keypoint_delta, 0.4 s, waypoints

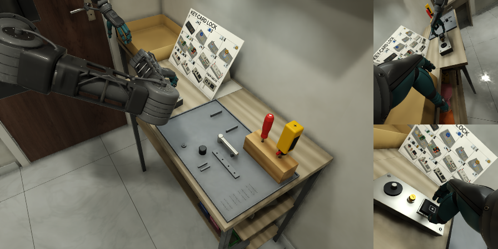R -96 709 932, 3 100 2, 76 -4 65, 42, tips 15 18 124, 24 75 125, 6 75 125, -11 42 58. L -363 635 1264, 0 100 0, -84 0 54, 96, tips 15 12 123, 21 -106 124, 4 -106 125, -13 -107 122. Base. Camera 783, 0 71 71, 100 1 0

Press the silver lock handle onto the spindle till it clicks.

R500472500500500500500500500t500500500i500500500m500499500r501499507 L500499499502501501502500501t500500500 B501500500
